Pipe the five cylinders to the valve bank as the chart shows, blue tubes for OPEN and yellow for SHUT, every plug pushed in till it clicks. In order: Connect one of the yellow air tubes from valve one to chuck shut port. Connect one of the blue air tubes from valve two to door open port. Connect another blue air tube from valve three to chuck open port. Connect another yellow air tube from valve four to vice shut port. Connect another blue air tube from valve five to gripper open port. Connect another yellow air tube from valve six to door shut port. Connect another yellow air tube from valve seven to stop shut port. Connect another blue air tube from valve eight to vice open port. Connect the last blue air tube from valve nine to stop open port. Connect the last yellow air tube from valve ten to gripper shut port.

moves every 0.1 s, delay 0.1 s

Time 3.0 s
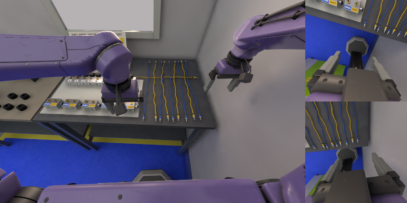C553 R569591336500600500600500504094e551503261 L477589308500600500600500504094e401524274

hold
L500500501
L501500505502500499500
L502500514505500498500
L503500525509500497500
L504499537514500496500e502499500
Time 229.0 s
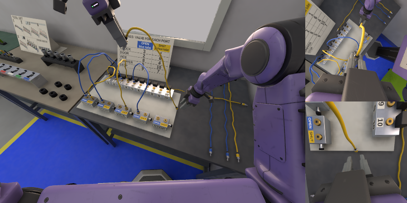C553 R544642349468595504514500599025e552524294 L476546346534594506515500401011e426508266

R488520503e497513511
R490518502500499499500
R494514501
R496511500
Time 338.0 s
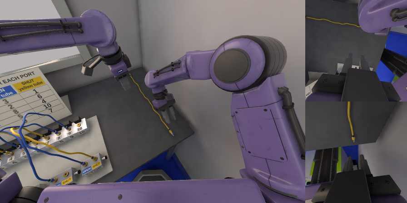C553 R523630318537575446582500557024e542534299 L472586337512599506546500411024e405523277

R496540504e497540517 L501514516497516509500
R499533501e500530512 L501510512498513507500
R500521500e503517507 L501506507499508504500
hold
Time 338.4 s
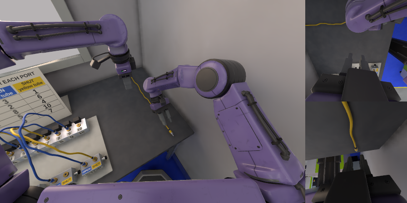C553 R520643320538570440585500553024e541549306 L473591343502600501528500404024e412525284

hold
hold
hold
R503503496
R506506492500501500500
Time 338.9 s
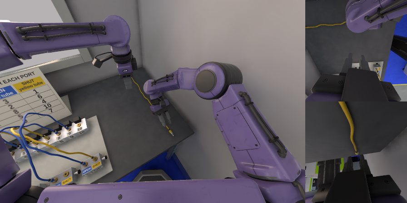C553 R520646320538571440585500553024e542551307 L473592344500600500525500403024e413526286

R510510486
R512512482500502500500
R512514480
R511514482
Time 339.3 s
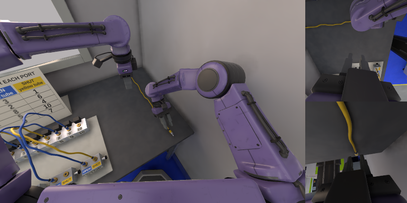C553 R523648317537571440585500552024e543550308 L473592344500600500525500403024e413526285

R508512487
R505509491
R503507495
R501505497
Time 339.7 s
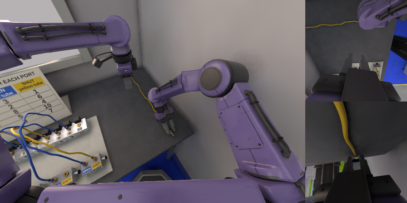C553 R526653312536571440586500551024e544550308 L473592344500600500525500403024e413526286

R501503499
hold
R500501500500500500476
hold
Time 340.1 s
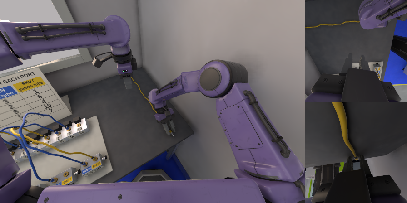C553 R526654312536571440586500552024e544550308 L473592344500600500525500403024e413526286

hold
hold
hold
R501500500 L500503503500503502500
R501498500 L500508507499507505500
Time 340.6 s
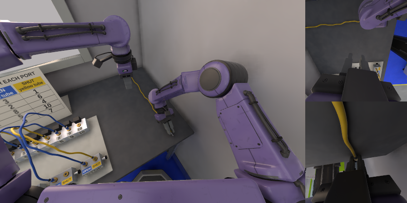C553 R526654312536571440586500551011e544550308 L473592344500600500525500403024e413526286

R501493500 L501514514499513508500
R501488500 L502519519499517510500
R501483499 L502523522499520512500
R502480497499499500500 L501525523500521513500e525519522
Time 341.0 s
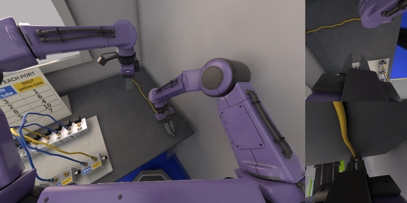C553 R526651311536571440586500551011e545549308 L473597348491600500511500401024e418528289

R503479493498498499500 L500525524501522513500
R505478490498497499500 L501524524502522513500
R507479487497497498500 L502524524502522512500
R509480484497496498500 L502524524503522513500
